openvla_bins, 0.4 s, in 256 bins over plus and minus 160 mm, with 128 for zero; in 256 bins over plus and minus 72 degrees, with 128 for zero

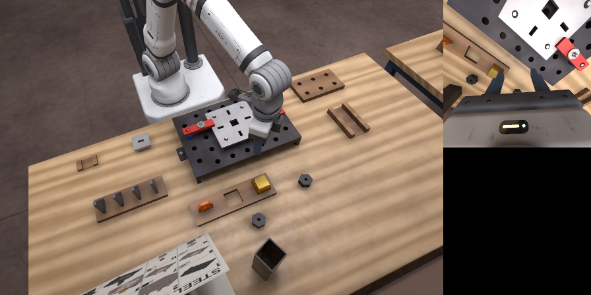R 112 -18 747, 4 55 83, 40 -77 49, 58. Base. Camera 1522, -5 -55 -83

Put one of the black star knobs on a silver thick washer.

206 168 111 125 107 98 134 128 128 128
